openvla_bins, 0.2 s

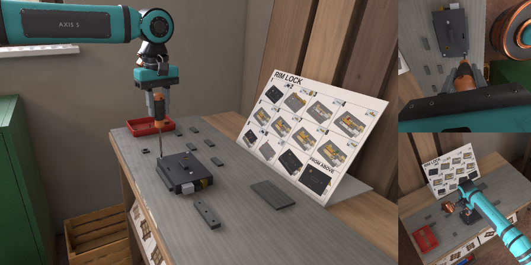R -113 -61 804, 0 91 41, -84 22 -50, 33. Camera 478, 0 -91 -41

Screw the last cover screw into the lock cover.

127 128 128 129 173 147 54
